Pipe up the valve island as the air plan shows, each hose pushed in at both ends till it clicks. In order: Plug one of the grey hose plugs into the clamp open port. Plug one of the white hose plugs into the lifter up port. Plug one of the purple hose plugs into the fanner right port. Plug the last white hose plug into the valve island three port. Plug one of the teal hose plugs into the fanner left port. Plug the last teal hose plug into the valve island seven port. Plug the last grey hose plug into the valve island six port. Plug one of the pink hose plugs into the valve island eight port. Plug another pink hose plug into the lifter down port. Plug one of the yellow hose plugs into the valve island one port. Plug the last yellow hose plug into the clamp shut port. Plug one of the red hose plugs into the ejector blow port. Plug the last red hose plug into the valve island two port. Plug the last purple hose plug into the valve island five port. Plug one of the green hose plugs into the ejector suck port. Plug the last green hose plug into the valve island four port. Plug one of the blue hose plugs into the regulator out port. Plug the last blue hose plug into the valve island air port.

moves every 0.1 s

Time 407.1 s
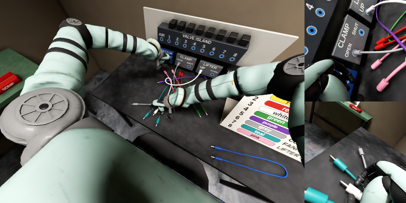C561 R500635307483596479418498558010t514523590i515555592m505537562e570538281 L514617384491596526416506447014t514480590i514441591m506464562e435544338 E530556

hold
hold
R501499498i499500499
hold
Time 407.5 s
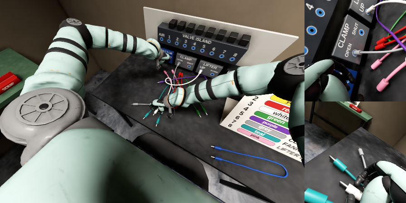C561 R500634307483596479418498558010t515523590i514555592m505537562e570538281 L514617384491596526416506447014t514480590i514441591m506464562e435544338 E530556

hold
R500499499
hold
Rt500500501
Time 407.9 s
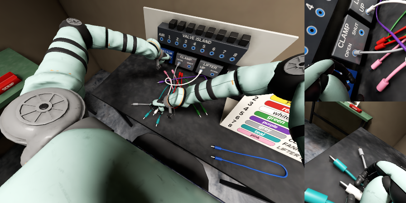C561 R500634307483596479418498558010t515523590i515555591m505537562e570538281 L514617384491596526416506447014t514480590i514441591m506464562e435544338 E530556

hold
Rt500505500i500496501
hold
Ri501495500
